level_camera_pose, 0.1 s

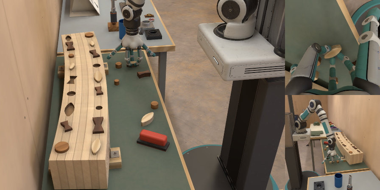R -46 801 1480, 0 100 0, 15 0 -99, 26, tips 0 -20 147, 109 -35 133, 13 17 147, -12 17 147, -113 -37 129. Base. Camera 826, 0 56 83, 100 0 0
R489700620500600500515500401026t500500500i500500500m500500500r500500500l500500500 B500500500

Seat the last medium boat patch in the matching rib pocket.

R489700620500600500515500401010t500506496i503499497m497496497r503496497l501501501
